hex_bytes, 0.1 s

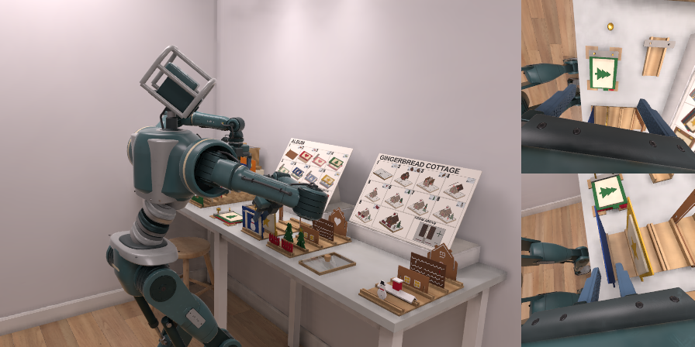R 10 484 1557, -33 80 51, 82 -3 57, 28. L -100 366 1817, 0 100 0, 91 0 42, 110. Base. Camera 574, 1 20 98, 100 -3 0

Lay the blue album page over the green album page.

7FE80281B800800800BF17E880D7BF800801812000800800800
